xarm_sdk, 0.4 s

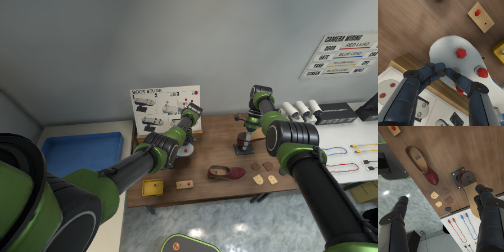R 672 -117 1090, 0 0 -100, 100 0 0, 126, tips 0 -75 146, 12 74 147, -12 74 147. L 622 195 961, 6 -3 -100, -84 54 -6, 4, tips 0 16 145, 12 -1 143, -12 -8 146. Base. Camera 106 20 1841, 58 17 -80, 28 -96 0
right.set_servo_cartesian([671.5, -116.8, 1089.8, -179.9, 0.0, 90.0])
right.set_gripper_position(850)
right.move_thumb(0.0, -74.9, 145.6)
right.move_index(11.5, 73.6, 146.7)
right.move_middle(-11.5, 73.6, 146.7)
left.set_servo_cartesian([622.4, 194.8, 960.7, -176.4, 0.3, -122.5])
left.set_gripper_position(25)
left.move_thumb(0.0, 16.3, 144.6)
left.move_index(11.5, -0.6, 143.2)
left.move_middle(-11.5, -8.3, 146.2)
base.move(0.0, 0.0, 0.0)

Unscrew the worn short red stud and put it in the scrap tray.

right.set_servo_cartesian([672.9, -116.5, 1089.0, -179.8, 0.0, 90.0])
left.set_servo_cartesian([625.2, 197.7, 961.7, -177.1, 0.1, -60.2])
left.set_gripper_position(0)
left.move_thumb(0.0, 4.9, 140.5)
left.move_index(11.5, -1.5, 143.7)
left.move_middle(-11.5, 2.7, 142.1)
